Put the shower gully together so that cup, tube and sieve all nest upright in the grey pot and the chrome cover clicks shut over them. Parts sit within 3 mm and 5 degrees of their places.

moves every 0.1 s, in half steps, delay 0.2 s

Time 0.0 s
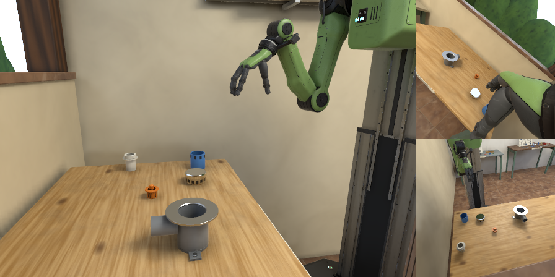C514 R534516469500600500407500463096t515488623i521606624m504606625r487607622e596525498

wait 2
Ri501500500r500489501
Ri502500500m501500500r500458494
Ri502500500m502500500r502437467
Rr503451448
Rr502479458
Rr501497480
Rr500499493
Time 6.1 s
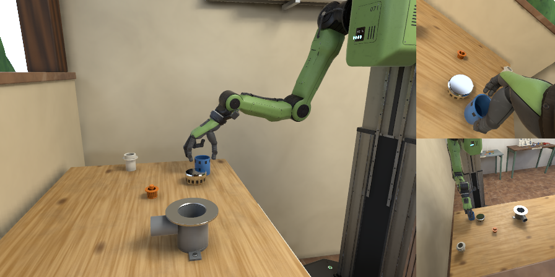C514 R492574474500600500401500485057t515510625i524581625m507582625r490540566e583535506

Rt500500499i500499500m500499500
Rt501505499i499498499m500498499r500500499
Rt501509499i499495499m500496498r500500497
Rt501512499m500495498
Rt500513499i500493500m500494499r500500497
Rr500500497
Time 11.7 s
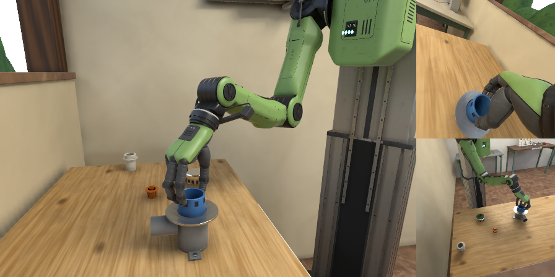C514 R489562373500600500436500423051t515512625i524578626m507578626r490542558e554529443

R500512500
hold
hold
Rt500503500i500498500m500499500
R500498500t499500500i500499500m500499500
Rt500499500i500502500m500502500
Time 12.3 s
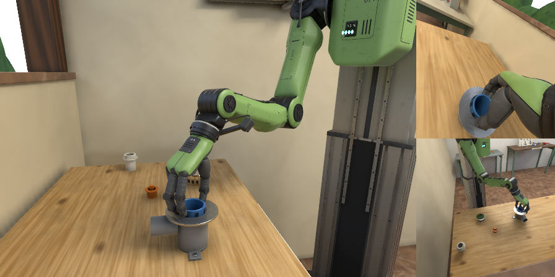C514 R489566373500600500436500423051t515511625i524578626m507578626r490542558e554530444

R500494500t500497500i500503500m500503500
R498476503t500496500i500504500m500504500
R493458512500504500500t500496500i500506500m500506500r500499502
R476454542500516500500t500499500r500499505
R459460573500528500500t500501500r500499505
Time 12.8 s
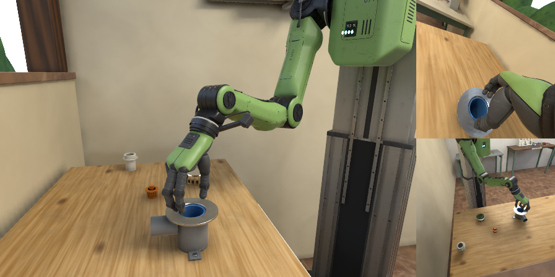C514 R488562375500600500435500424060t515507625i524583626m507582626r490542559e553529444

R446478596500536500500r500499505
R441492604500540500500i499500500
R438502610500544500500
R436502609500546500500r500500501
R438504610501546498500
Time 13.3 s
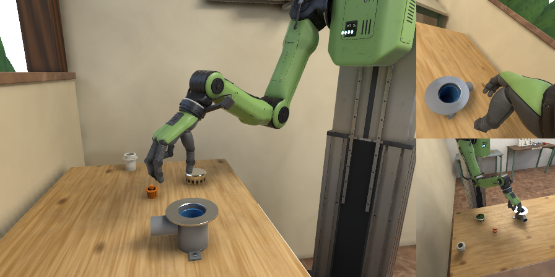C514 R473556401500600499412499452062t515508625i523585626m507585626r490540565e546532460

R437502611503546499500
R437502611502546501500
R437502611502548501500
R438502610500550500500
R438502610500552500500
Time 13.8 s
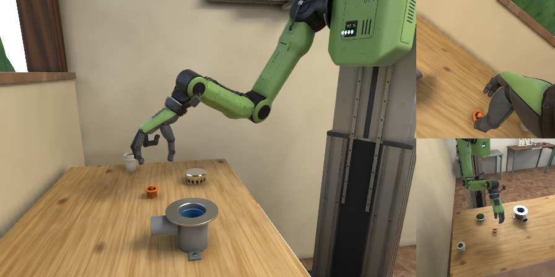C514 R459557426500600500401500488062t515508625i523585626m507585626r490540566e536528478

R438502610500552500500
R438500610502552501500
R437500611502552501500
R439500612502552501500
R440500611502550501500
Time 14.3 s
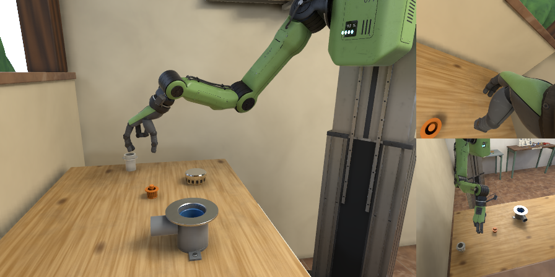C514 R442558454500600500406500535062t515508625i523585626m507585626r490540566e526520489

R441504609502546501500
R446514600502536501500
R455524587502522501500
R472532558
R489534528502498501500
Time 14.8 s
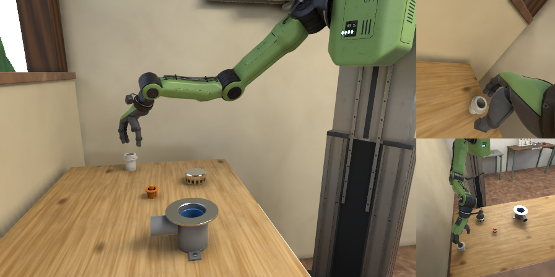C514 R427561481501600500425500566062t515508625i523585626m507585626r490540566e516510491

R499524506
hold
hold
R500498500
hold
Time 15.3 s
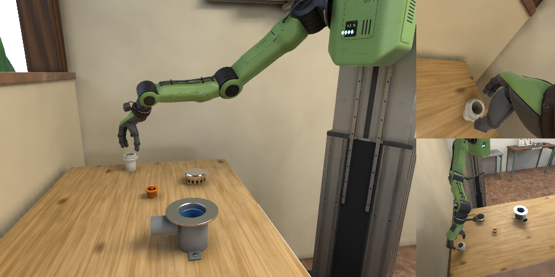C514 R426566484500600500424500565062t515508625i523585626m507585626r490540566e516510491

R500500500500500500500
R498510499500496500500m500499500
R494526499500490500500t500505500i500498500m499497499r500500499
R492536498500486500500t500500499i500501500m500499500r500500501
R495534497500488500500t500505500i500497500m500497500r500500499
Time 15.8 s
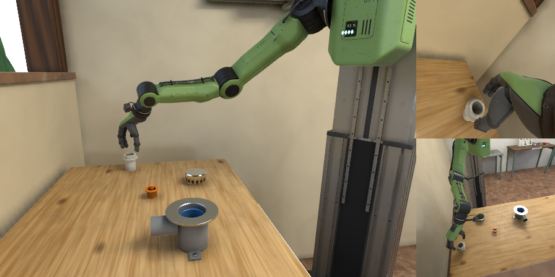C514 R425569484500600500422500563061t515509625i523585626m507584625r490540566e515510490

R498524499500492500500t500499500i500499500m500500501r500500501
Rm500500499
Rt500499500m500501500
hold
hold
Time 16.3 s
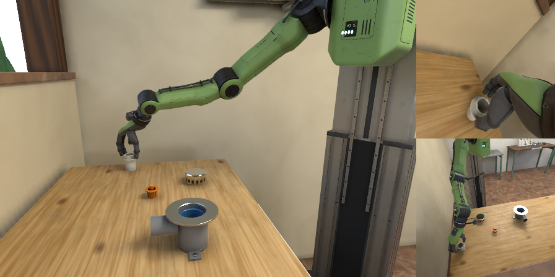C514 R424574484500600500418500558058t515510625i523583626m506583625r490540566e515510489

Rt500508500i500492500m500491500
Rt500512500i500489500m500488500
Rt500511500i500488500m500487500
Rt500509500i500494500m500494500
Rt500500499i500498499m500499499
Rt501505499i500497499m500498499r500500499
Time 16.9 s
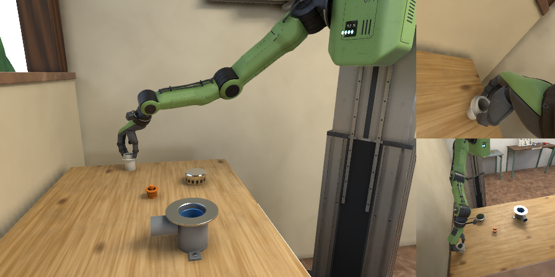C514 R424574484500600500418500558037t515520625i524572626m506572626r490540567e515510489

Rt501510498i500495499m500495498r500500497
Rt501514497i499494499m500494498
Rr500500497
Ri499492499m500493499r500500497
Rr500500497
Rr500500497
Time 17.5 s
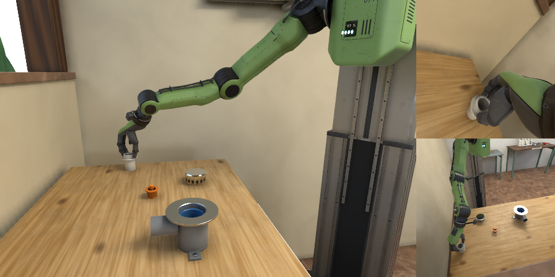C514 R424574484500600500418500558036t515521624i523572625m507571625r490540563e515510489

Rt501513498r500501497
R501490498500502500500t501511498i499494498m500495498
R502474497500506500500t500510498r500501497
R508452486499510502500t500509499i499495499m500496499
R518432469500510500500r500501498
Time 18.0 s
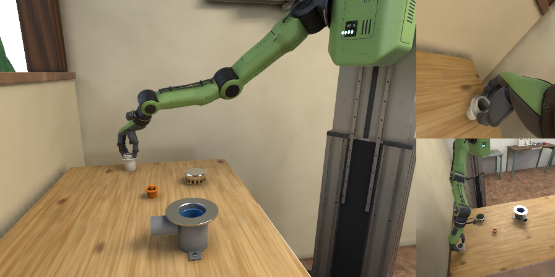C514 R424572484500600500419500559036t515520624i524571625m507570626r490541558e515510489

R533426445500502500500t501509499i500496500m500497499
R548436419500488500500t501508499
R559458400500472500500r500501500
R564474391501458498500
R566486388501452498500
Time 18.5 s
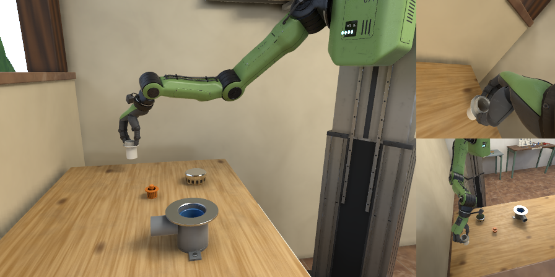C514 R434556468499600500416499555036t515520624i524572626m507571625r490543556e520515491

R566492383499448497500
R564494382498446499500
R564496382500444500500
R565494385500446500500
R565494385500448500500
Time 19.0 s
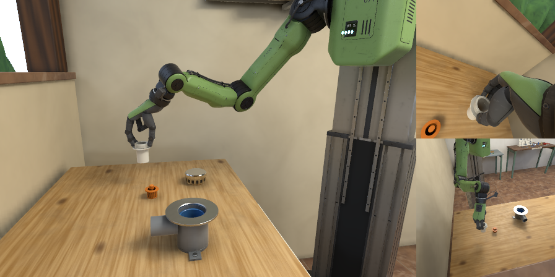C514 R449553442499600500401499516036t515520624i524572626m507571625r490543556e530524484

R566494383500448500500
R566494383500448500500
R568492384500450500500
R567492386498452499500r500499501
R567494386498452499500
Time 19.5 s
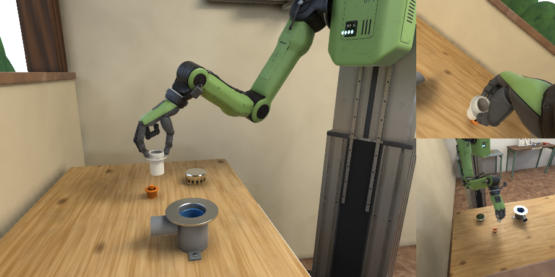C514 R466551413499600500405499469036t515520624i524572626m507571625r490543556e540530467

R567494386500452500500
R567492391500454500500
R563492398500458500500
R551498414500466500500
R537508438498478499500
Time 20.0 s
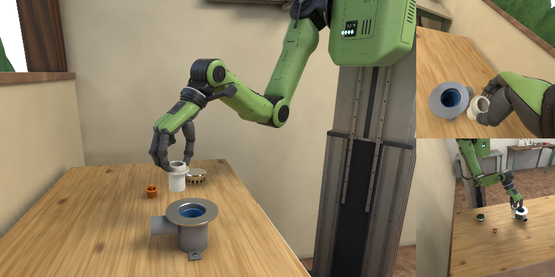C514 R483549385499600500426500432036t515520624i524572626m507571625r490542557e549529447

R521510466498488499500
R510506487
hold
R503500499
hold
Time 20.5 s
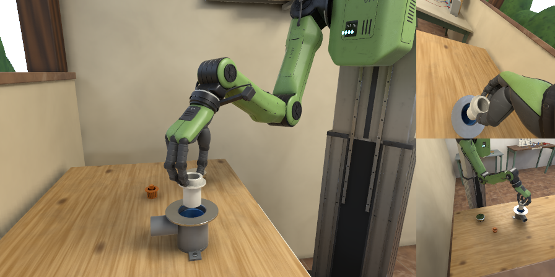C514 R489550374499600500437499422036t515520624i524572626m507571625r490542557e552528441

R500508500
R495520502500502500500
R493532501
R496538500
R500538500500502500500
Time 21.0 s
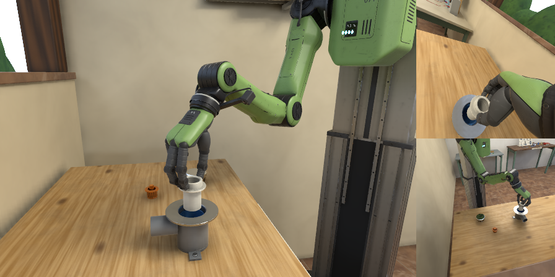C514 R489555374500600500437500423036t515520624i524572626m507571625r490542557e552528442

R500538500
R500536500
R499530502
R499524502
R502520501
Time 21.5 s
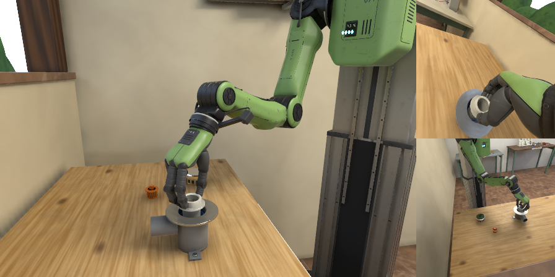C514 R488564374500600500436500423036t515520624i524572626m507571625r490542557e554529444

R502514501t502508499i499495499
hold
hold
R500502500
hold
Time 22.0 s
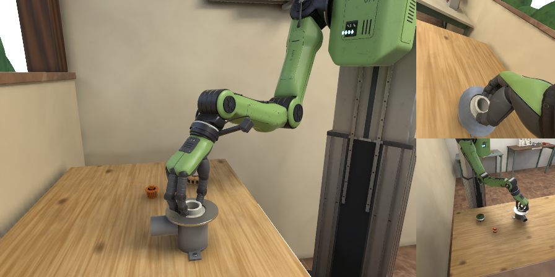C514 R489567374499600500436500423036t516520624i524572626m507571625r490542557e554530444

Rt500504500i499497500m500499500
R500500500t499500500i500499500m500499500
R500498500t500498500i500501500m500501500
Rt500497500i500503500m500503500
R499486502t500496500i500504500m500504500
R496468507500502500500t500494500i500507500m500507500r500499502
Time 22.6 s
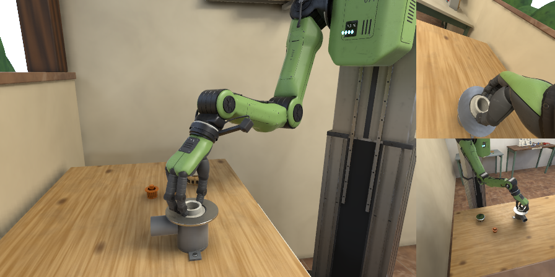C514 R488566374500600500436500423038t516519625i524573626m507572626r490542557e554530444

R482458527500510500500t500496500m500505500r500499505
R464462560500522500500t500499500i500502500r500498506
R448480588500534500500r500499505
R439498603500540500500r500499504
R436512609500542500500
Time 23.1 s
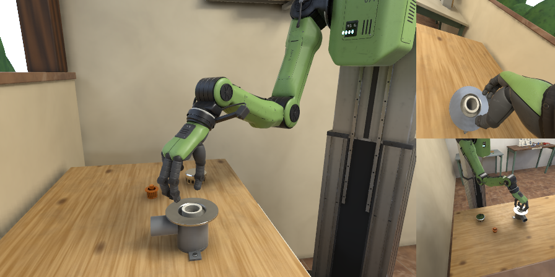C514 R482559385499600500425500433049t516515625i524579626m507579626r490540563e550531451

R437516607500542500500
R435516606500544500500
R434516608500544500500
R438522605502542501500
R444532595502536501500
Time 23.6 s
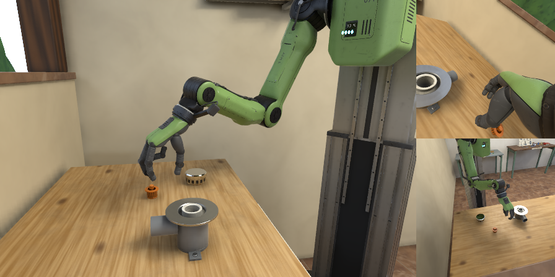C514 R467562409500600499407500463049t516515625i524579626m507579626r490540565e541531470

R458540570502524501500
R476542542502512501500
R492532518
hold
R499502502500500500500
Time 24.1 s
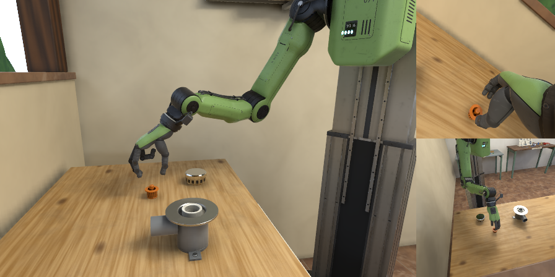C514 R457571427500600500401500485049t516515625i524579626m507579626r490540565e538530479

hold
hold
R500518500500498500500t499508500i500490500m500491500
R500534500500496500500t500502499i500498499m500498499
R501538498500496500500t500508499i499495499m499496499r500501499
